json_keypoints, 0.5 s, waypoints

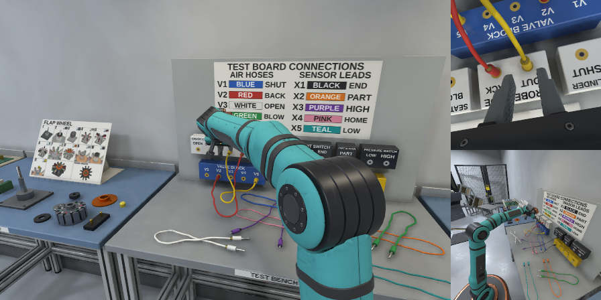R 846 311 219, 76 -9 -64, 11 99 0, 28. Base. Camera -167 163 563, 93 14 -33, 14 -99 -1
{"arm": {"points": [755.1, 321.4, 296.1, 843.7, 286.9, 219.1, 849.2, 334.2, 218.9]}, "base": [0.0, 0.0, 0.000]}

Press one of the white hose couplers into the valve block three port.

{"arm": {"points": [722.0, 335.1, 312.0, 808.7, 296.3, 234.9, 816.4, 343.4, 234.6]}}
